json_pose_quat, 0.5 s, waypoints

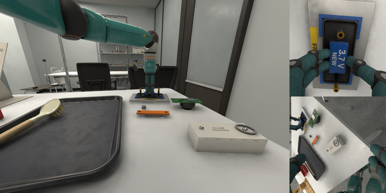R 436 -257 960, 23 60 -77, -27 -72 -64, 109, tips 0 -64 145, 12 63 146, -12 62 147. L 667 210 792, 0 0 -100, 94 34 0, 26, tips 0 22 145, 12 -20 147, -12 -21 146. Base. Head 22 17. Camera 178 36 923, 88 36 -29, 38 -92 0
{"right": {"position": [0.436, -0.257, 0.960], "rotation": [0.336, -0.924, 0.169, -0.061], "gripper": 0.109, "thumb": [0.000, -0.064, 0.145], "index": [0.012, 0.063, 0.146], "middle": [-0.012, 0.062, 0.147]}, "left": {"position": [0.667, 0.210, 0.792], "rotation": [0.001, 0.572, 0.820, 0.000], "gripper": 0.026, "thumb": [0.000, 0.022, 0.145], "index": [0.012, -0.020, 0.147], "middle": [-0.012, -0.021, 0.146]}, "base": [0.000, 0.000, 0.000], "head": [0.391, 0.299]}

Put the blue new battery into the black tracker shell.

{"right": {"rotation": [0.335, -0.925, 0.169, -0.065], "gripper": 0.110, "thumb": [0.000, -0.063, 0.146], "index": [0.012, 0.063, 0.147]}, "left": {"position": [0.667, 0.210, 0.790], "gripper": 0.011, "thumb": [0.000, 0.014, 0.143], "index": [0.012, -0.013, 0.144], "middle": [-0.012, -0.016, 0.145]}, "head": [0.393, 0.297]}
